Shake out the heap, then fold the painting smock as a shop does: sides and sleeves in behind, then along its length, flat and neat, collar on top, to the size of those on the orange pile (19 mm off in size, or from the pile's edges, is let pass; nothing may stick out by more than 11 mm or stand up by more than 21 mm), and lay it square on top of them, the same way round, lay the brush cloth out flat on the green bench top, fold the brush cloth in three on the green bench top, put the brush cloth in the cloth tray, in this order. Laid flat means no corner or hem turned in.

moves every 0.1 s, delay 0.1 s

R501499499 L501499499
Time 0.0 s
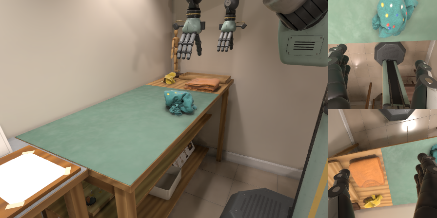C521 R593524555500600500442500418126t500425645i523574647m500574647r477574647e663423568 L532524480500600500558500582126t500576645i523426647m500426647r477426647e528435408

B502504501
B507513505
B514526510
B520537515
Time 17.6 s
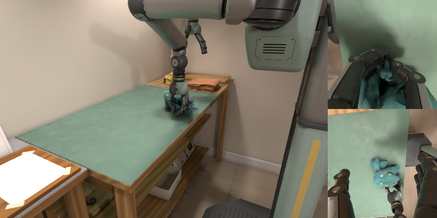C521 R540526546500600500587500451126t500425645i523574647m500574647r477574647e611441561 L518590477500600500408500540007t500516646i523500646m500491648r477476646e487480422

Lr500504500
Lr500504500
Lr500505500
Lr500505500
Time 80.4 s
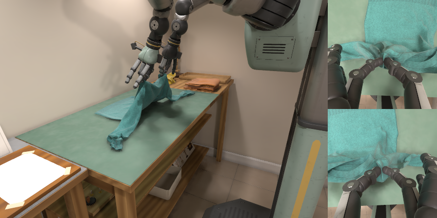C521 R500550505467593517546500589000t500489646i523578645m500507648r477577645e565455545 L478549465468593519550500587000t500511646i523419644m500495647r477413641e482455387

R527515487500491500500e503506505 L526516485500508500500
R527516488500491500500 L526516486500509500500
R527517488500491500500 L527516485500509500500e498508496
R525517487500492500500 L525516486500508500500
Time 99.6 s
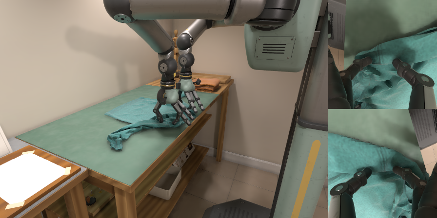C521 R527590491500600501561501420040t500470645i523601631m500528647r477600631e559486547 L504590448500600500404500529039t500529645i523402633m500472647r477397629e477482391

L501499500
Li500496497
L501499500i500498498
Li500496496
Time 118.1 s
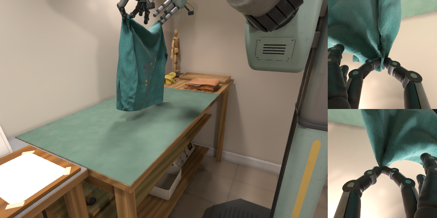C521 R499486520430570512484500401000t500489646i523578645m500505648r477578645e604441559 L466486461453570553425500434000t500510645i523422645m500495647r477423645e494444350

hold
hold
hold
R500498502500497500500 L498497498500506500500
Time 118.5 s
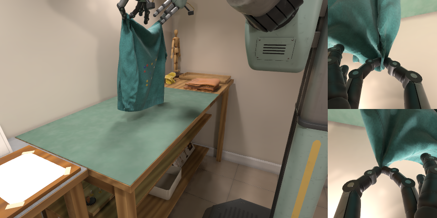C521 R499486520430570512484500401000t500489646i523578645m500505648r477578645e604441559 L466486461453570553425500434000t500510645i523422645m500495647r477423645e494444350

R499496505500495500500 L494496497500512500500
R498496506500494500500 L492497497500514500500
R498496506500494500500 L493497497500514500500
R499496506500495500500 L494496498500514500500
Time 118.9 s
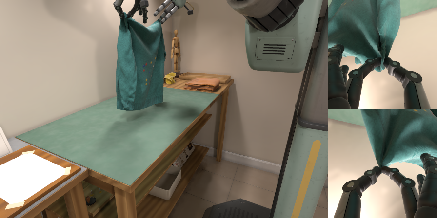C521 R498485522429570507490501400000t500489646i523578645m500505648r477578645e606444561 L464485460461571559416500445000t500510645i523422645m500495647r477423645e494448346

R499496506500495500500 L494496498500514500500
R499496507500494500500 L493496498501515500500e500506494
R498491507500494500500 L492490498501514500500
R493461507 L490459502500508500500
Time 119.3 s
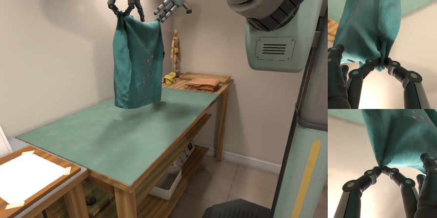C521 R497484524429570502498500400000t500489646i523578645m500505648r477578645e609446563 L461484460473571565407500462000t500510645i523422645m500495647r477423645e494452341

R490434506e491471482 L489431505
R494449503 L495447504
R502489500 L502488500
R508537496 L506537497e497517488
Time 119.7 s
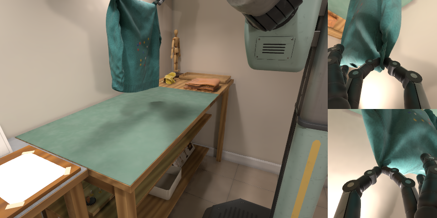C521 R493464527429571499502500400000t500489646i523578645m500505648r477578645e607438558 L456463461481571568404500472000t500510645i523422645m500495647r477423645e495443348

R512569494 L510569494
R509553495 L509552495
R504511498 L504511498
R497460503e496482490 L497462501
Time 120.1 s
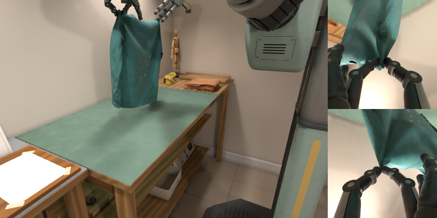C521 R496483526429571499501501400000t500489646i523578645m500505648r477578645e609447564 L459482459480571568404500472000t500510645i523422645m500495647r477423646e493453341

R491428506 L492432503
R494444503 L495448502
R500487500 L500488500
R506537498e506516511 L505535497e498515488
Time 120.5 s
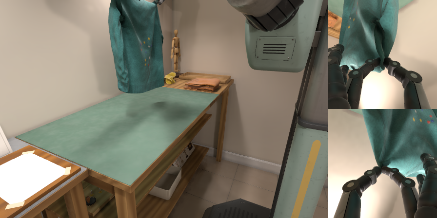C521 R494464527429570499502500400000t500489646i523578645m500505648r477578645e607438558 L457464460480570568404500472000t500510645i523422645m500495647r477423645e495444347

R511567495 L511564494
R510549495 L511548494
R506516497 L506516496
hold
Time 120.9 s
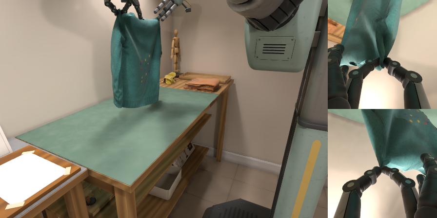C521 R496482526429571499501501400000t500489646i523578645m500505648r477578645e609447563 L459482459480571568404500472000t500510645i523422645m500495647r477423646e494453341

hold
hold
hold
hold
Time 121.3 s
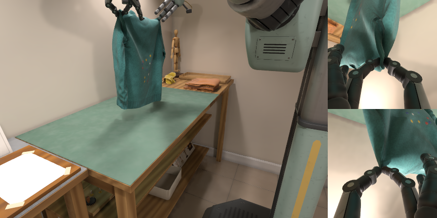C521 R497483525429570499501501400000t500489646i523578645m500505648r477578645e610447563 L460483458480571568404500472000t500510645i523422645m500495647r477423645e494453340

hold
hold
hold
hold
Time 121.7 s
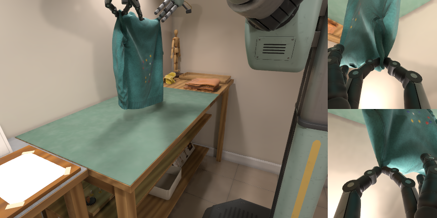C521 R497483525429571499502500400000t500489646i523578645m500505648r477578645e610447563 L460483458480571568404500472000t500510645i523422645m500495647r477423646e494453340

hold
hold
hold
hold
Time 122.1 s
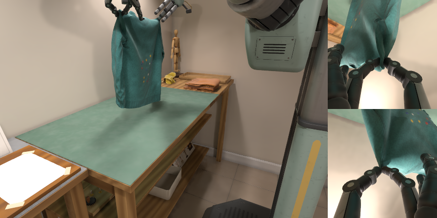C521 R497483525429570499501500400000t500489646i523578645m500505648r477578645e610447563 L460483458480571568404500472000t500510645i523422645m500495647r477423645e494453340

hold
hold
hold
hold
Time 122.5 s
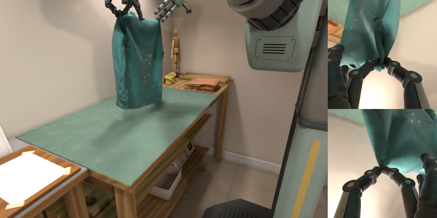C521 R497483525429570499501500400000t500489646i523578645m500505648r477578645e610447563 L460483458480571568404500472000t500510645i523422645m500495647r477423646e494453340

hold
hold
hold
hold
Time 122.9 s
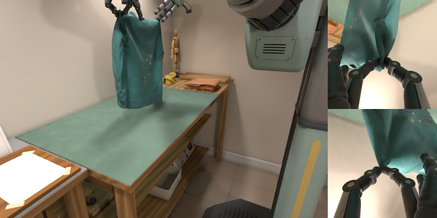C521 R497483525429570499501500400000t500489646i523578645m500505648r477578645e610447563 L460483458480571568404500472000t500510645i523422645m500495647r477423645e494453340

hold
hold
hold
hold
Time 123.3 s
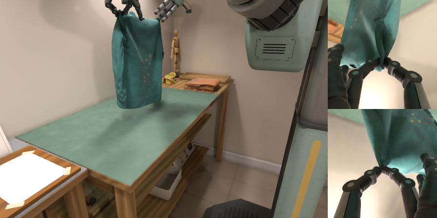C521 R497483525429570499501500400000t500489646i523578645m500505648r477578645e610447563 L460483458480571568404500472000t500510645i523422645m500495647r477423645e494453340

hold
hold
hold
hold
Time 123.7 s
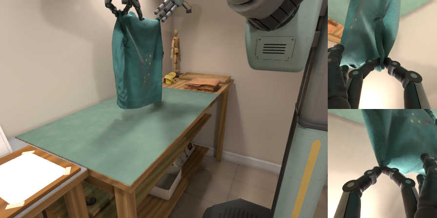C521 R497483525429570499502501400000t500489646i523578645m500505648r477578645e610447563 L460483458480571568404500472000t500510645i523422645m500495647r477423645e494453340

hold
hold
hold
hold
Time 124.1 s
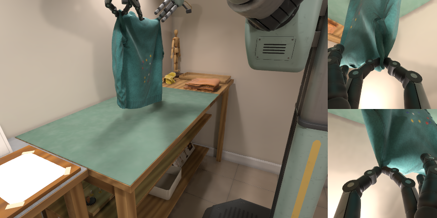C521 R497483525429570499501500400000t500489646i523578645m500505648r477578645e610447563 L460483458480571568404500472000t500510645i523422645m500495647r477423645e494453340

hold
hold
hold
hold
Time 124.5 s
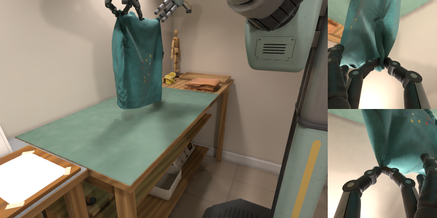C521 R497483525429570499501500400000t500489646i523578645m500505648r477578645e610447563 L460483458480571568404500472000t500510645i523422645m500495647r477423646e494453340

hold
hold
hold
hold
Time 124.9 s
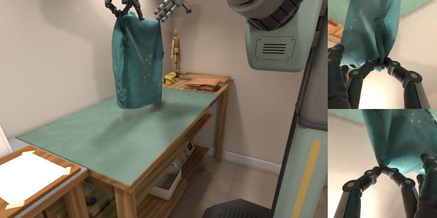C521 R497483525429570499501500400000t500489646i523578645m500505648r477578645e610447563 L460483458480571568404500472000t500510645i523422645m500495647r477423645e494453340

hold
R499499501 L499499501
R488501508500499501500 L488501508501500500500
R476504514500499502500 L476503515502499501500
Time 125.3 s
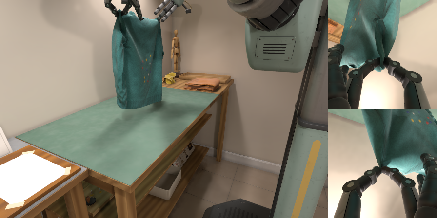C521 R496483526429570499502501400000t500489646i523578645m500505648r477578645e609447563 L459483459480571568404500472000t500510645i523422645m500495647r477423645e494453341

R469506518500499503500e486505499 L469504518502499501500
R469504517500498503500 L469504518502499501500e491498519
R471502517500498503500 L470504517502499501500
R471502516500498503500 L472502516503499501500
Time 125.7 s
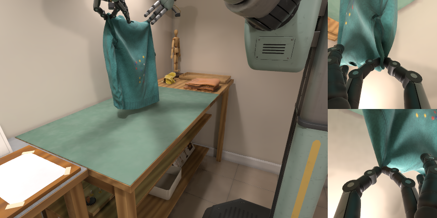C521 R482486534427568497504500400000t500489646i523578645m500505648r477578645e604449563 L445485467479569570404500471000t500510645i523422645m500495647r477423646e490453348

R471503517500499503500 L472503515503499501500
R471503517500499503500 L471502515503499502500
R471503517500498503500 L470503516
R471502516500498503500 L470504516502498501500e493500526
